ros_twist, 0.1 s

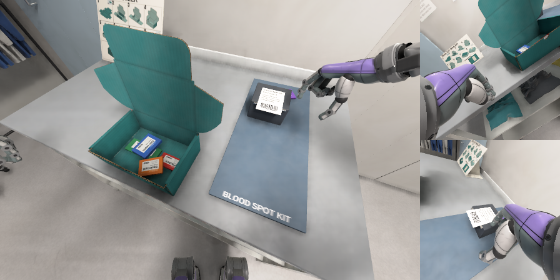R 491 -270 956, -6 18 -98, 94 35 0, 47, tips 15 5 123, 15 89 124, 6 44 74, -10 40 66. L 349 467 915, 16 -8 -98, -88 44 -18, 0, tips 14 -46 123, 21 -51 124, 5 -47 123, -10 -43 56. Base. Head 0 54. Camera 178 0 1230, 58 0 -81, 0 -100 0

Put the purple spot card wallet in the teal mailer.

right_twist: {linear: {x: 0.209, y: -0.068, z: 0.025}, angular: {x: 0.17, y: 0.03, z: -0.40}}
right_gripper: {position: 0.047}
right_thumb: {thumb_x: 0.000, thumb_y: 0.000, thumb_z: 0.000}
right_index: {index_x: 0.000, index_y: 0.000, index_z: 0.000}
right_middle: {middle_x: 0.000, middle_y: 0.000, middle_z: 0.000}
right_ring: {ring_x: 0.000, ring_y: 0.000, ring_z: 0.000}
left_twist: {linear: {x: 0.000, y: 0.000, z: 0.000}, angular: {x: 0.00, y: 0.00, z: 0.00}}
left_gripper: {position: 0.000}
left_thumb: {thumb_x: 0.000, thumb_y: 0.000, thumb_z: 0.000}
left_index: {index_x: 0.000, index_y: 0.000, index_z: 0.000}
left_middle: {middle_x: 0.000, middle_y: 0.000, middle_z: 0.000}
left_ring: {ring_x: 0.000, ring_y: 0.000, ring_z: 0.000}
cmd_vel: {linear: {x: 0.000, y: 0.000}, angular: {z: 0.00}}
head: {pan: 0.00, tilt: 0.00}
